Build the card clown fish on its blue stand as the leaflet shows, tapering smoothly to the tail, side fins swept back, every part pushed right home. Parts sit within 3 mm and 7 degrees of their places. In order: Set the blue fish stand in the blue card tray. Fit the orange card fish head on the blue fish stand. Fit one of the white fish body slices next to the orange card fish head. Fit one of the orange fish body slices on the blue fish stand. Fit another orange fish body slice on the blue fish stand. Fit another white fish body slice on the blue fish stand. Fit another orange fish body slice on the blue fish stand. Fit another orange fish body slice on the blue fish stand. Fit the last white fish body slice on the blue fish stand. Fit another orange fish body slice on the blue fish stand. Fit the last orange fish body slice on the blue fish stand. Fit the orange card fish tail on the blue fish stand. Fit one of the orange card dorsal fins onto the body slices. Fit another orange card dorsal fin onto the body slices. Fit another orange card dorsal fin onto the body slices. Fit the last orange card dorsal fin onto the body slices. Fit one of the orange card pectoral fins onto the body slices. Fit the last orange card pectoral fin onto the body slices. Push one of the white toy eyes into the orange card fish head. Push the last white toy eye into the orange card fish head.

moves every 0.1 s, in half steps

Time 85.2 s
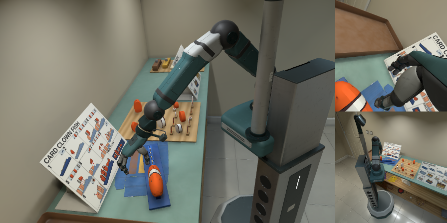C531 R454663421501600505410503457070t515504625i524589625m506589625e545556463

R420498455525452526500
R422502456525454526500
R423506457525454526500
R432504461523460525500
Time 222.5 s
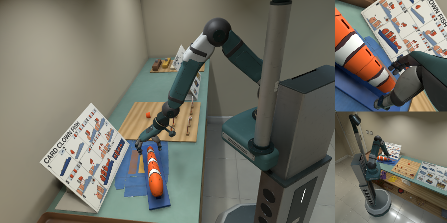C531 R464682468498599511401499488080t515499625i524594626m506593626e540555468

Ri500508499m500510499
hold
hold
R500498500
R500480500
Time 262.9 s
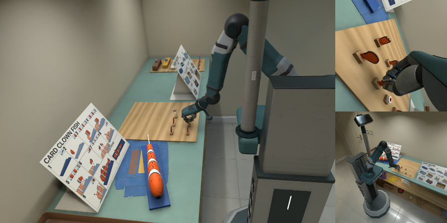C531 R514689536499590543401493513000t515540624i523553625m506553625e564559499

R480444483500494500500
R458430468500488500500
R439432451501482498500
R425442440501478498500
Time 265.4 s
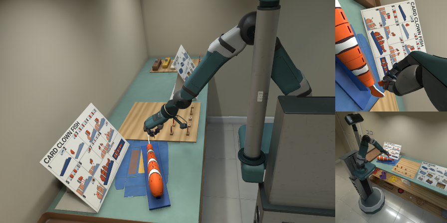C531 R470660467486590541402494479000t515540624i523553625m506553625e563548442

B448500500
B458500500
B470500500
B484500500
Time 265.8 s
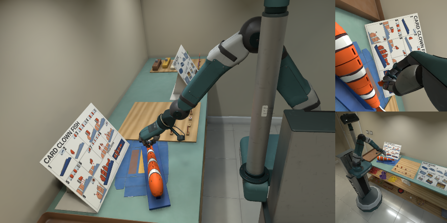C531 R467660451486590541402494479000t515540624i523553625m506553625e560548424

hold
hold
hold
Ri499494498
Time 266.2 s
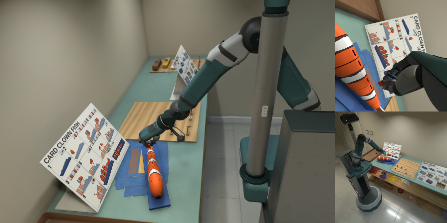C531 R467660451486590541402494479000t515540624i523553625m506553625e560548422

hold
hold
R500508491498498499500
R499516479497498496500
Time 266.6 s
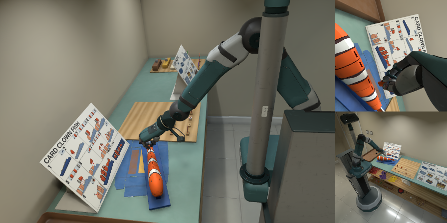C531 R467661450486590540402495479000t515540624i524553626m506553625e559548422

R499524484
R499526493
R501518498
R501506498
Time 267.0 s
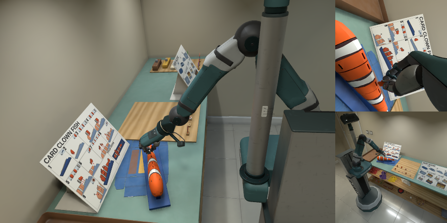C531 R467665448487591540403495478000t515540624i524553626m506553625e556550422

R501500498500500500500
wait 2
R500504500
R501510498
R501512498497502501500
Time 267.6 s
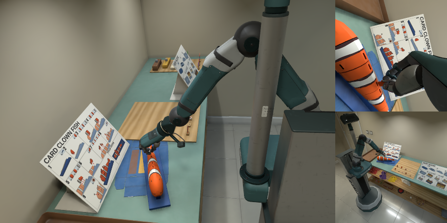C531 R467666448487591540403495478000t515540624i524553626m506553625e556550423

R503512499
R502510501
R500510500
R500510500
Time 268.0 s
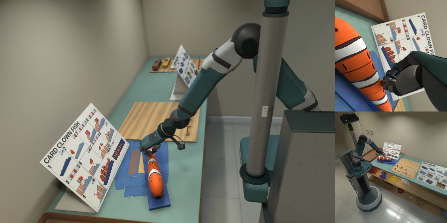C531 R467669448487591539402495479000t515540624i524553626m506553625e554551423

R502512501
R502508501
R500500500
R500500500
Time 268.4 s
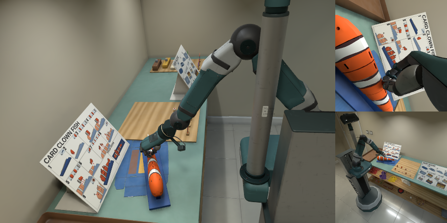C531 R467670448487591539402495479000t515540624i524553626m506553625e553552423

hold
hold
hold
hold
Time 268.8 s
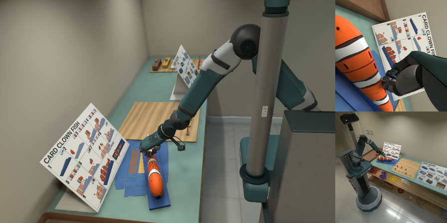C531 R467670448487591539402495479000t515540624i524553626m506553625e554552423

Rt501511496i499495498m500495498
Rt500505498i500498499m500498499
R501500498t500499500i500501500m500501500
Rt500497500i500503500m500503500
Rt500496500i500504500m500504500
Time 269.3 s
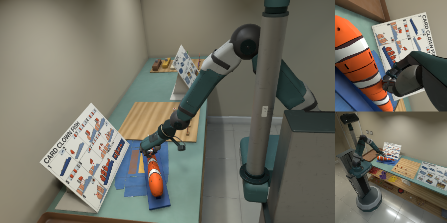C531 R467670448487591539402495479003t515537624i524555625m506555625e554552423

Rt500489500i500512500m500511500
Rt500491500i500510500m500509500
hold
hold
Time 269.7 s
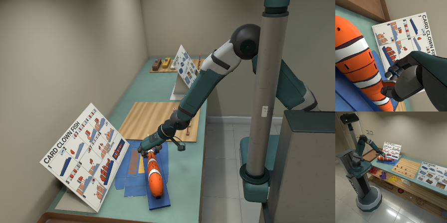C531 R467670448487591539402495479022t515528624i524566625m506565625e554552423

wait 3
R500498500
R501484498
R503462499
R509448518500504500500
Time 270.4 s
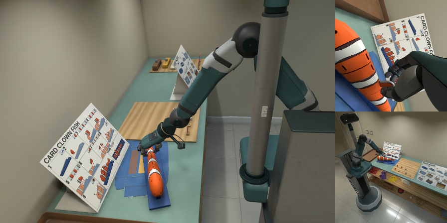C531 R467666447487591539402495479022t515528624i524566625m506565625e556550422

R517446547500510500500
R525462575497518501500
R533484598497524501500
R538496611497526501500
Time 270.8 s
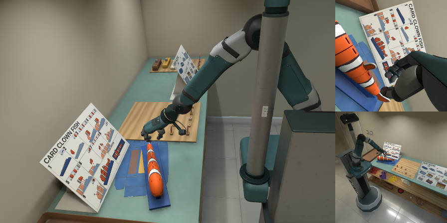C531 R473658462491592539401494491022t515528624i524566625m506565625e563546426

R536498615497528501500
R533498602497524501500
R530500587499520502500
R520500557500512500500
